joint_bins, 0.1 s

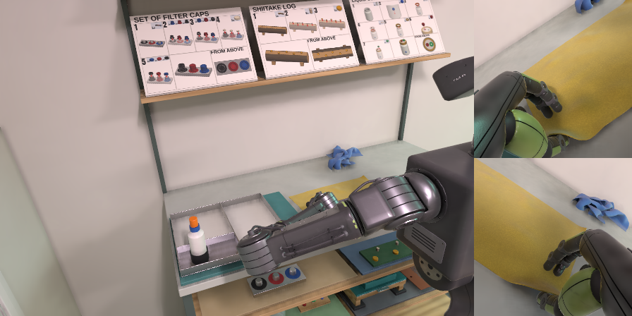R joints 29 66 -56 138 -162 53 -110, 394 -162 24, 18 25 -95, 95 19 23, 28, tips 15 25 124, 24 68 126, 6 69 125, -10 41 63, -21 39 58. L joints 34 66 -63 139 16 -56 75, 392 159 24, 19 -25 -95, -96 16 -23, 28, tips 15 -25 124, 24 -69 125, 6 -69 125, -10 -41 62, -21 -39 58. Torso joints 405. Base. Camera -406 671 699, 88 -23 -41, -28 -95 -9

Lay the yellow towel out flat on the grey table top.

131 131 127 129 141 127 123 80 128 128 128 128 128 128 128 128 128 128 128 129 128 128 128 131 131 127 130 140 128 123 82 128 128 128 128 128 128 128 128 128 128 128 129 128 128 128 128 128 128 128
